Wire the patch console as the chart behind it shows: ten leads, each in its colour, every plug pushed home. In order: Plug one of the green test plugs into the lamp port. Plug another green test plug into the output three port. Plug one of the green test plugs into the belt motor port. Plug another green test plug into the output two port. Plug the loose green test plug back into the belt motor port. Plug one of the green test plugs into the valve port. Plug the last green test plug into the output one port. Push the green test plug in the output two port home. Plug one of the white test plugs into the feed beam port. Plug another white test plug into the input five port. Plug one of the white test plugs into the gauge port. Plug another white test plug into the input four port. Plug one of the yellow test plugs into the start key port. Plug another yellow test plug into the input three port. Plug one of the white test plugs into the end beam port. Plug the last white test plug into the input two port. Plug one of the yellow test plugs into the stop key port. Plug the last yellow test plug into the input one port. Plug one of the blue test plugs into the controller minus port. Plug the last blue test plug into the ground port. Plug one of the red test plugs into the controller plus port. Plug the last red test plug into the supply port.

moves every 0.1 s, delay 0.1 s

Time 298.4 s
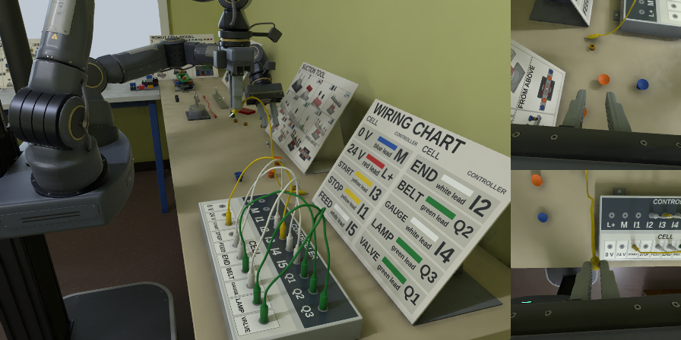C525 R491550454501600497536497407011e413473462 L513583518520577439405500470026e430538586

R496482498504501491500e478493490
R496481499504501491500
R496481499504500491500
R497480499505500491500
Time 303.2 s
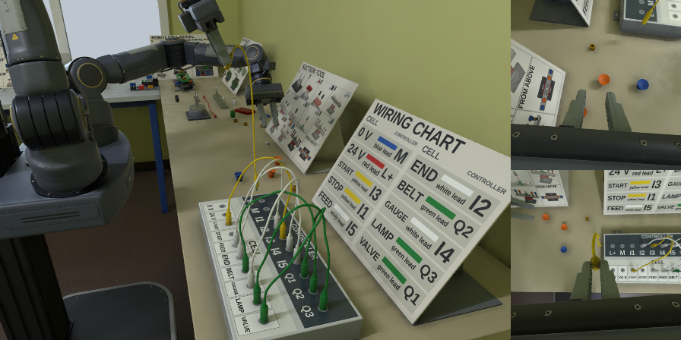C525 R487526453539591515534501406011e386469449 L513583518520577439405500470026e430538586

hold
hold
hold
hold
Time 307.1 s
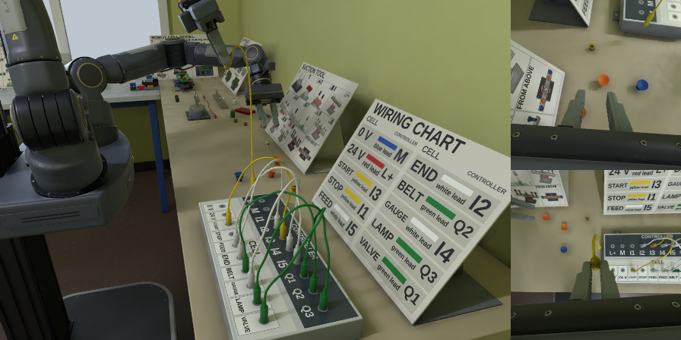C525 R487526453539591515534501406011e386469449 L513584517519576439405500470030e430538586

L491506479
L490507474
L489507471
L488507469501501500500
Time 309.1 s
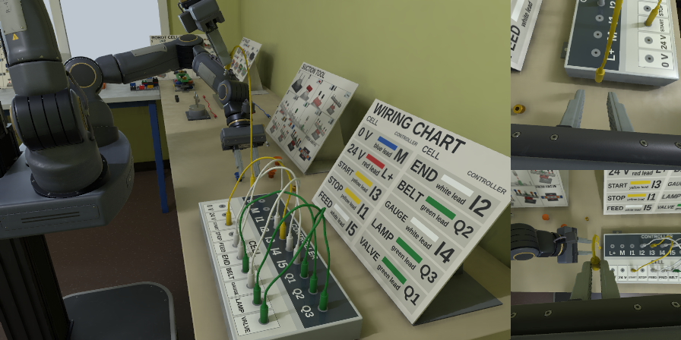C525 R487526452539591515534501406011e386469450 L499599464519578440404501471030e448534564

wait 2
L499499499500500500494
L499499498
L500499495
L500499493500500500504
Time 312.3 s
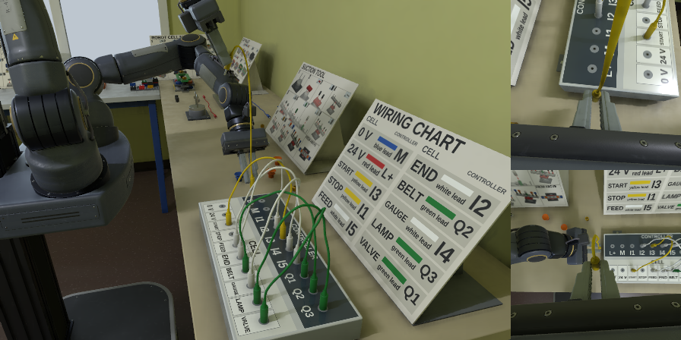C525 R487526452539591515534501406011e386469450 L500599456520577440404501471010e451534557

L499490500
L499487500
L499482500
R499500500500500499500 L500479501
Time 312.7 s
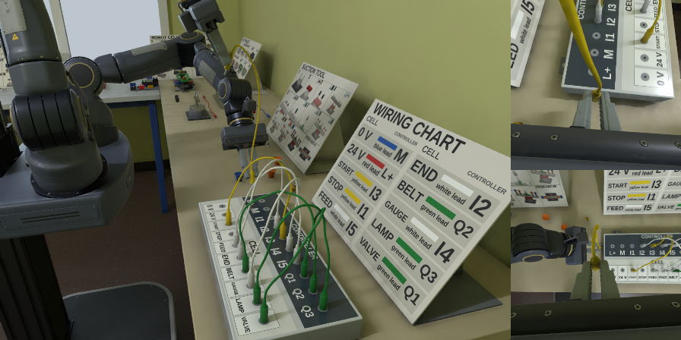C525 R487526452539591516534501406011e386469450 L500595457520577440404501471010e450532557

R500501501 L504475504e497495504
R501504502501499498500 L508474507
R505509504502498496500 L513473510
R508514507503496494500 L516473512
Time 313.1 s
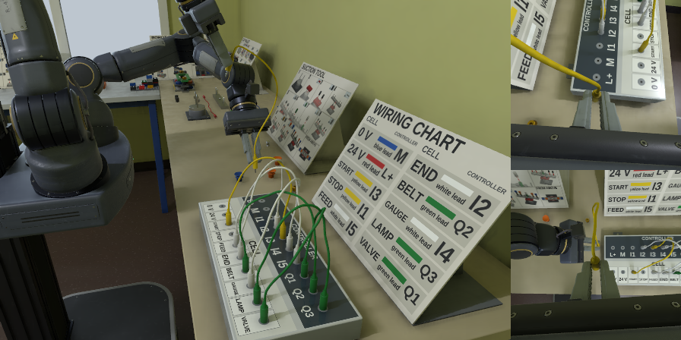C525 R488528453541590517535501406011e386469449 L503585459520577440404501471010e449529559

R510517508503495492500 L519473514
R511519509504494491500 L523473517499500500500
R511520510504494491500 L524473518
R511520510504494491500 L524473518
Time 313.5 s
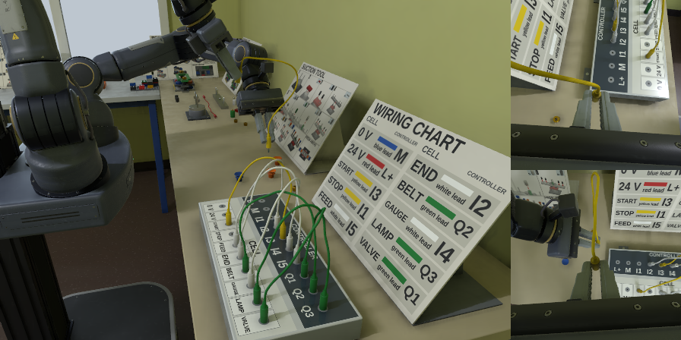C525 R493536457549584524542502409011e387467444 L511574465519577439404501471010e448527559

R511520510504494491500 L522473519
R511520509504494491500 L520472521500500500500
R509518508504495492500 L515474521e500498499
R508515506503496493500 L511475521
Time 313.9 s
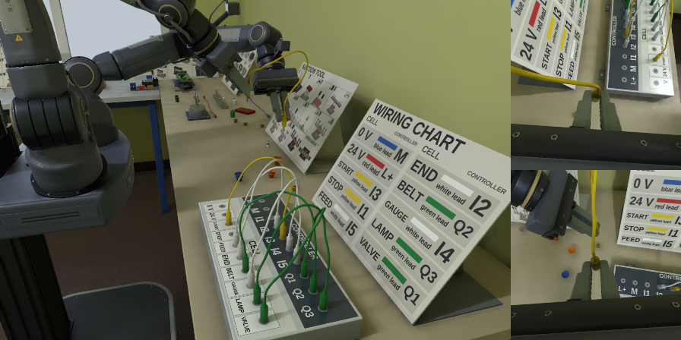C525 R498545461557575534550501414011e397464430 L521562475519577439404501471010e448525558

R505510505502497495500 L507476520
R502506503501498496500 L504476519
R500502502 L500479516
R499500500 L498483513499500500500
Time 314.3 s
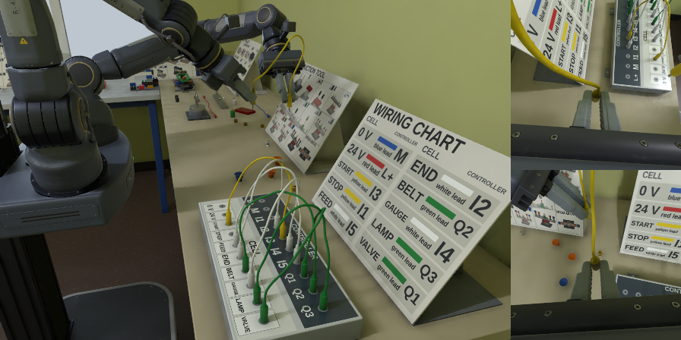C525 R500549463560571538553500415011e402463422 L523552483519577439404501471010e447522559

L497487510
L498491507
hold
hold
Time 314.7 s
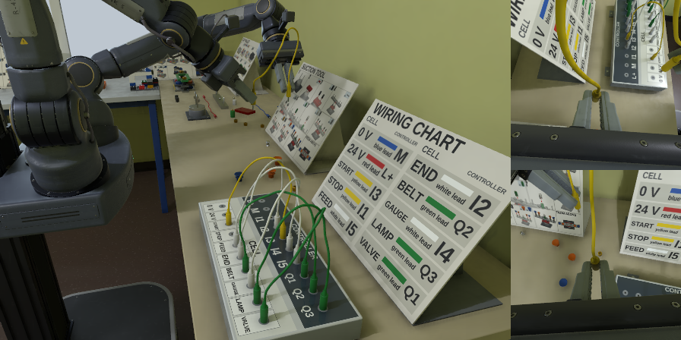C525 R500549463560571537553500415011e402463422 L523549486519576438404500471010e446520560

hold
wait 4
B498497500
B493489500
B486477500
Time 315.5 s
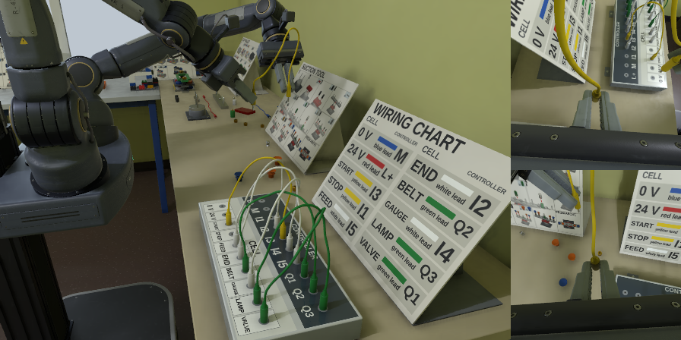C525 R500549462560571537553500415011e402463420 L522549484519576438404500471010e445521558

B479464500
B473455499
B470449499
B467445499
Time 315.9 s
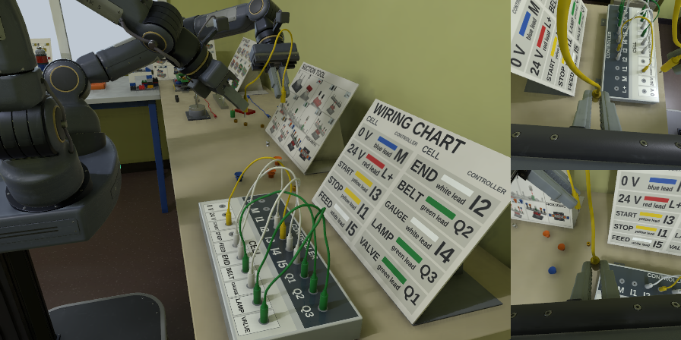C525 R494549441560571537553500415011e396463400 L517549464519576438404500471010e440520539

B468447499
B470451499
B475457500
B480466500
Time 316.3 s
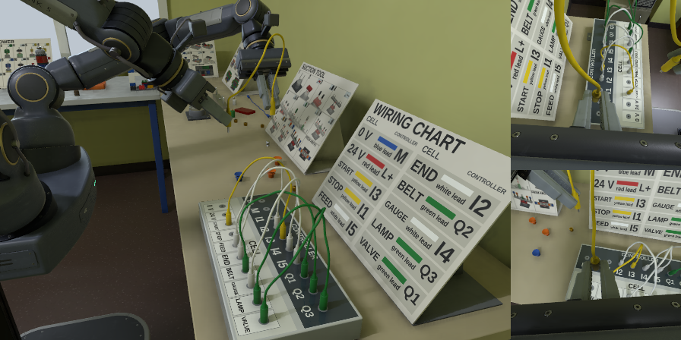C525 R487549417560571537553500415011e390463377 L510549440519577438404500471010e433521516

B487478500
hold
hold
hold
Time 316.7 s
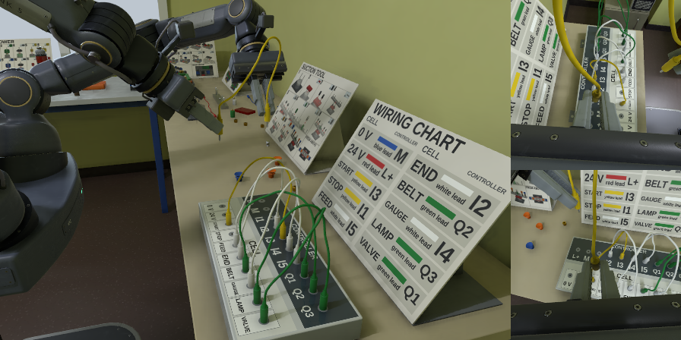C525 R486549412560571537553500415011e388463372 L509549434519576438404500471010e432521509

hold
hold
hold
hold
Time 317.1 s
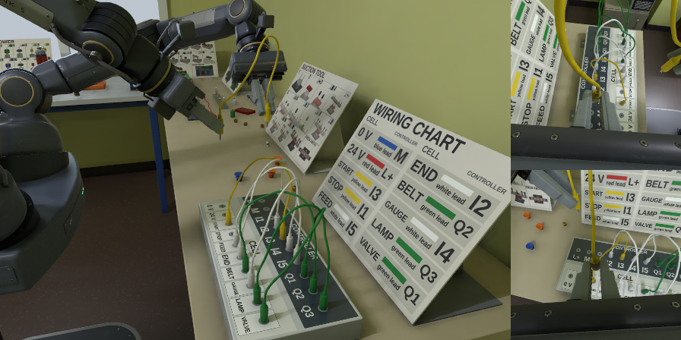C525 R486549412560571537553500415011e388463371 L509549434519576438404500471010e432520509

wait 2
R497501498 L499502498
R496503496500501500500 L500506497
R493507492499502500500 L501512495499499500500
R492512489499503500500 L502517494
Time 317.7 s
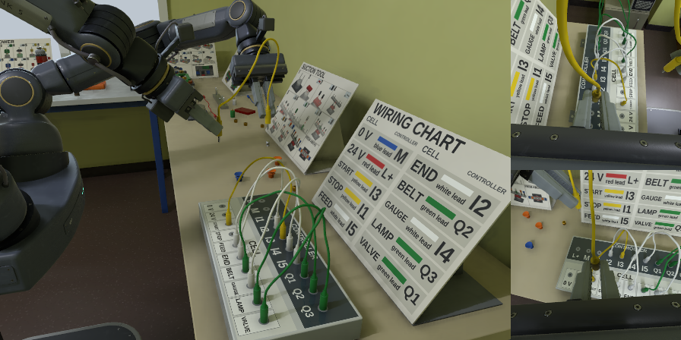C525 R485550410560571536552500414011e388463370 L509552433519576438404500471010e432522509

R491517490499503499500 L503522494
R493521492 L502525494
R495521495499502500500 L501525496
R499518497 L499521498
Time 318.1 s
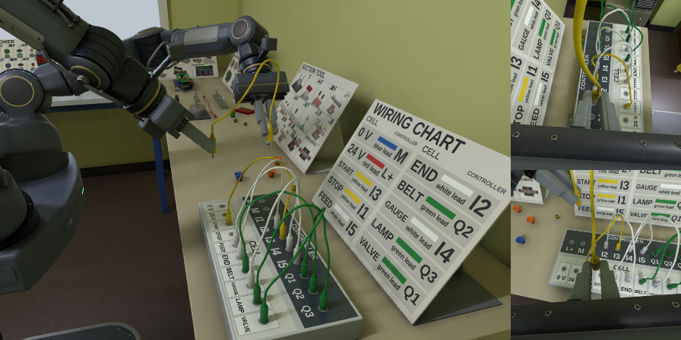C525 R482559407562571533549498413011e392464364 L510562431519576438405500470010e434526509

R500516499 L498519500
R499515499 L498517501
R499514499 L498516501e501512503
R499513499 L498516501
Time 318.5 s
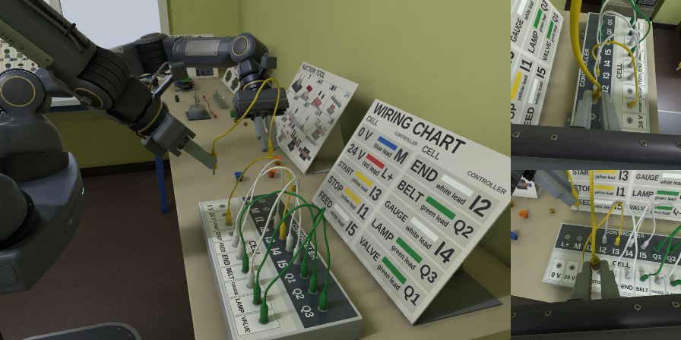C525 R483565406562571533548498412011e400466360 L510569431519576438405500470010e434530511

R500516500 L499518501
R501520500 L500522500
R501525501 L500526498
R501526501 L499525498
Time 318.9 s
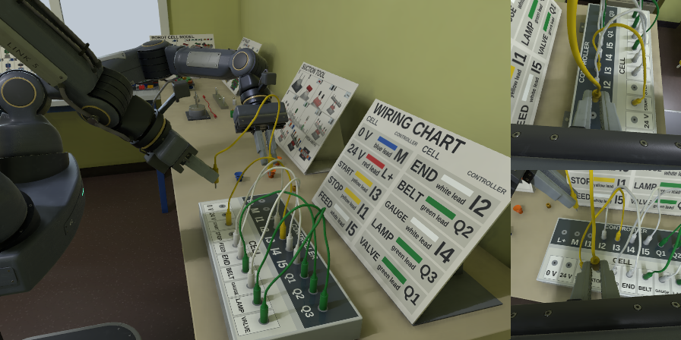C525 R484574406562571533548498412011e411469358 L510579431519576438405500470010e434535512

R500524501 L498519499
R498521501 L499512500
R498517500 L500506500
R498512499
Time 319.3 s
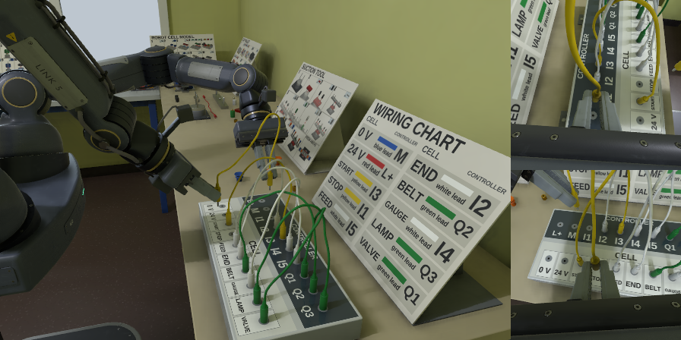C525 R484583407562571533548498412011e422473359 L510585431519576438405500470010e435538512

R499506499
hold
hold
hold
R500501500500501500500 L499501499
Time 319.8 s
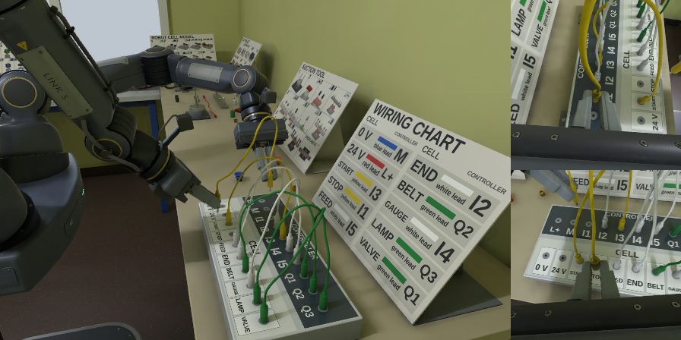C525 R483585406562571533548498413011e423474359 L510585430519576438405500470010e435538512

R501502501501502500500 L500504498
R503505502501505500500 L500509495
R504507502501507499500 L500513494500499500500
R504509502500509499500 L500515492501499500500
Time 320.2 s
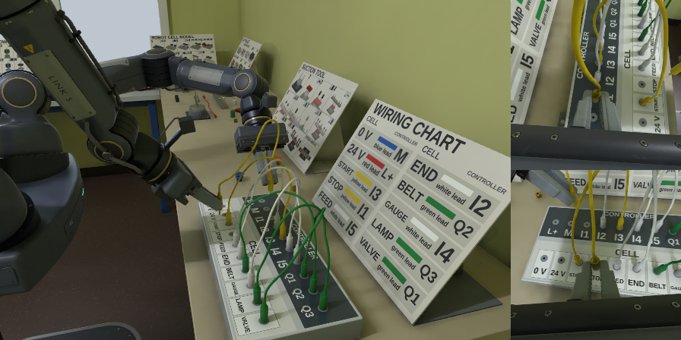C525 R485587407564571530543499410011e427475362 L511589429519576438405500470010e436539511

R504510503500510499500 L501516492e505512493
R505510504501511499500 L500514493
R505511503501510499500 L500512496
R504511502501509499500 L499508497500500500500
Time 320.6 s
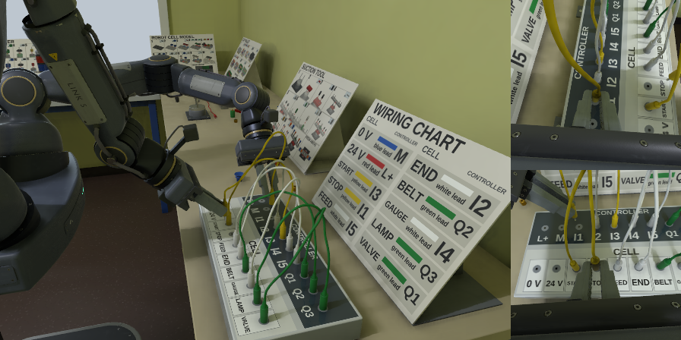C525 R487591408568570522531500405011e432476369 L511594426520576439405500469010e437543509

R505510502501508499500 L499506497
R504508503500505500500 L499504499
R503508503500503500500 L499503500
R502507501
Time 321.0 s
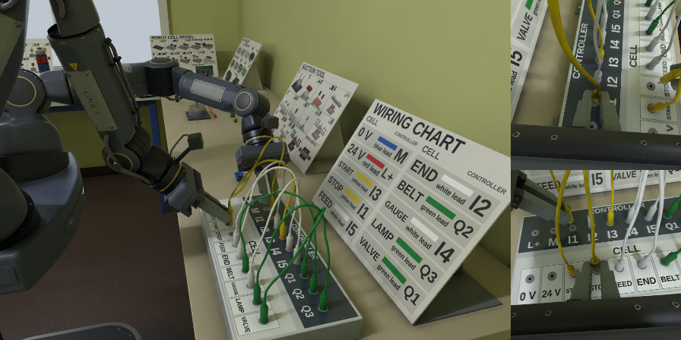C525 R489596409570569515521500402011e439481377 L511597426519576439405500469010e437544508

R502505500
R501503500
R499502500
hold
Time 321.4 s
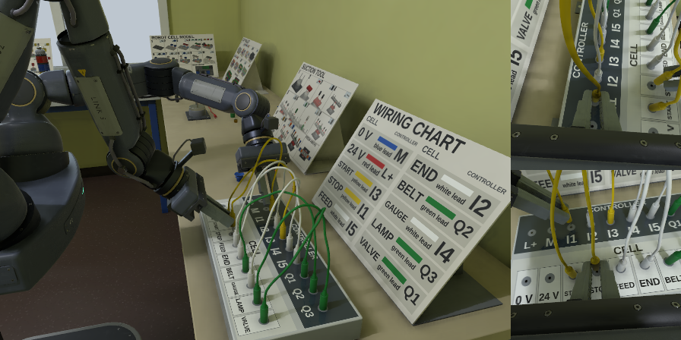C525 R490598409571569515521500402011e441482378 L511597426519577439405500469010e437544508

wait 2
L499500500
R500500499
L499501500
R499501500 L499501500
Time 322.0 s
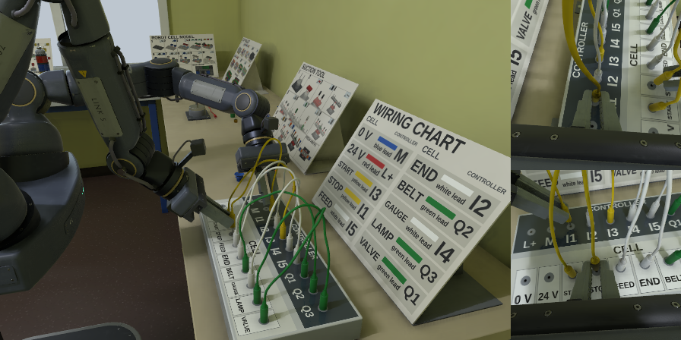C525 R490598409571569515521500402011e441483378 L511598426519576439405500469010e437545508

R499503500 L498502500
R499504500 L498503500
R499503500 L499503500
R499502500 L499503500
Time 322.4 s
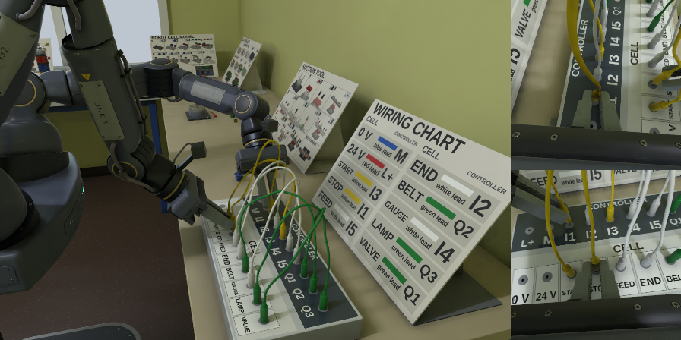C525 R490599409571569515521500402011e442484378 L511599426519577439405500469010e437545508

R499502500 L499502500
R500503500 L499502500
hold
hold
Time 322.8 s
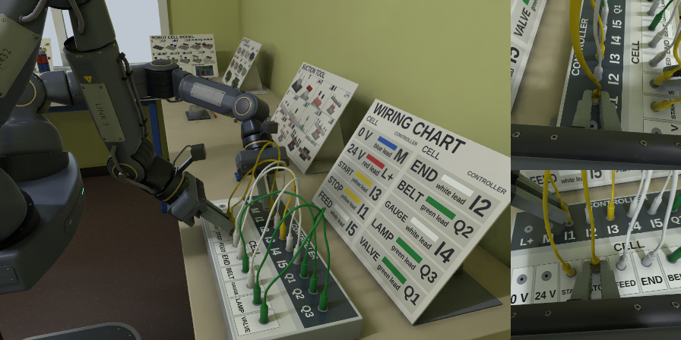C525 R490600409571569515521500402011e443485378 L511600426520576438405500469010e437546508

hold
R500501501 L499502500
R500502501 L499504500
R500503500 L499505500
R500504500 L498505499
R500505500 L499506499
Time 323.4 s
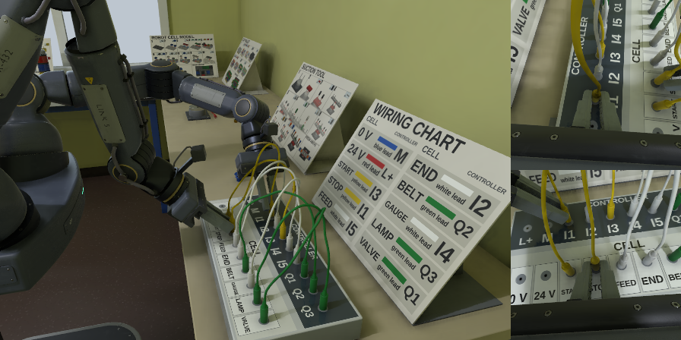C525 R490601409571569515521500402011e444485379 L511601426520576438405500469010e437546508

R500506501 L499508499
R500507501 L499510499
R500508500 L499511499
R499507500 L499509499
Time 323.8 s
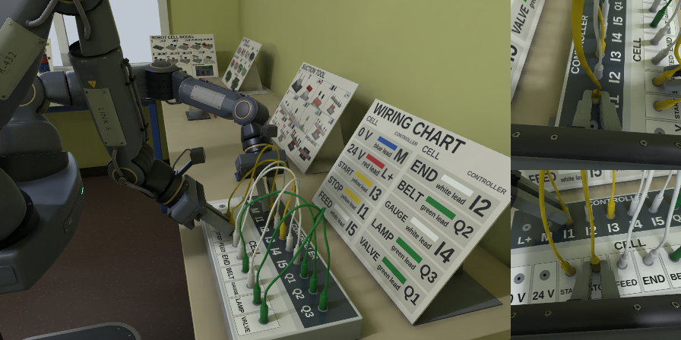C525 R490602409571568515521500402011e446487380 L511602426520576438405500469010e437548508

R499506500 L499509499
hold
hold
hold
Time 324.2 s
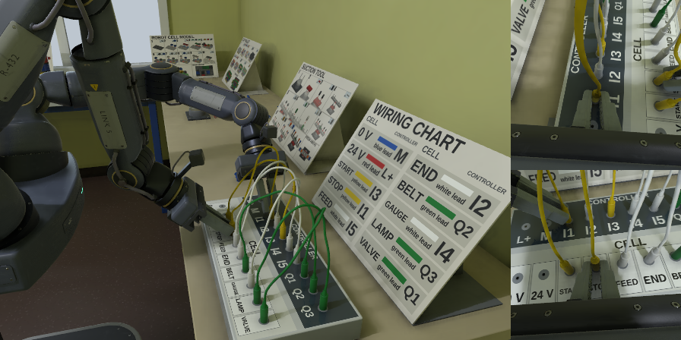C525 R490603409572568515521500402011e446488380 L511602426520575437405500469010e437548508

R499505500 L499508499
R499503500 L499506500
R499501500 L499504500
R499499500 L499502500
R499498500 L499500500
L498499500
